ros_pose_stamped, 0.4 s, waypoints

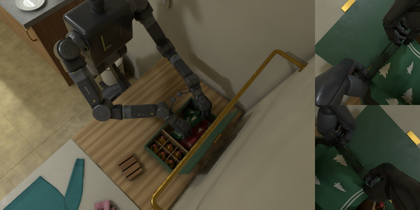R 626 -21 889, 31 0 -95, 91 29 30, 0, tips 18 47 121, 24 60 125, 4 58 125, -13 54 122, -27 56 110. L 631 138 893, 31 0 -95, -91 29 -30, 0, tips 13 -48 120, 20 -58 124, 4 -58 124, -13 -55 122, -28 -57 109. Base. Camera 692 -449 2052, -23 35 -91, 75 66 7
right_pose: {position: {x: 0.6262, y: -0.0212, z: 0.8893}, orientation: {x: 0.587, y: 0.794, z: 0.093, w: 0.127}}
right_gripper: {position: 0.0000}
right_thumb: {thumb_x: 0.0178, thumb_y: 0.0468, thumb_z: 0.1211}
right_index: {index_x: 0.0243, index_y: 0.0595, index_z: 0.1253}
right_middle: {middle_x: 0.0042, middle_y: 0.0583, middle_z: 0.1246}
right_ring: {ring_x: -0.0126, ring_y: 0.0535, ring_z: 0.1218}
right_little: {little_x: -0.0272, little_y: 0.0560, little_z: 0.1095}
left_pose: {position: {x: 0.6314, y: 0.1382, z: 0.8931}, orientation: {x: -0.587, y: 0.794, z: -0.094, w: 0.125}}
left_gripper: {position: 0.0000}
left_thumb: {thumb_x: 0.0135, thumb_y: -0.0483, thumb_z: 0.1201}
left_index: {index_x: 0.0202, index_y: -0.0584, index_z: 0.1243}
left_middle: {middle_x: 0.0042, middle_y: -0.0578, middle_z: 0.1237}
left_ring: {ring_x: -0.0126, ring_y: -0.0550, ring_z: 0.1218}
left_little: {little_x: -0.0277, little_y: -0.0572, little_z: 0.1095}
base: {forward: 0.0000, left: 0.0000, turn_left: 0.000}

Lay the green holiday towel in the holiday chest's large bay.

right_pose: {position: {x: 0.6354, y: -0.0211, z: 0.8846}, orientation: {x: 0.587, y: 0.794, z: 0.095, w: 0.129}}
right_thumb: {thumb_x: 0.0189, thumb_y: 0.0698, thumb_z: 0.1081}
right_index: {index_x: 0.0204, index_y: 0.0405, index_z: 0.1173}
right_middle: {middle_x: 0.0048, middle_y: 0.0502, middle_z: 0.1207}
left_pose: {position: {x: 0.6404, y: 0.1380, z: 0.8883}, orientation: {x: -0.587, y: 0.794, z: -0.096, w: 0.129}}
left_thumb: {thumb_x: 0.0186, thumb_y: -0.0692, thumb_z: 0.1082}
left_index: {index_x: 0.0199, index_y: -0.0425, index_z: 0.1178}
left_middle: {middle_x: 0.0047, middle_y: -0.0514, middle_z: 0.1211}
left_ring: {ring_x: -0.0126, ring_y: -0.0558, ring_z: 0.1217}
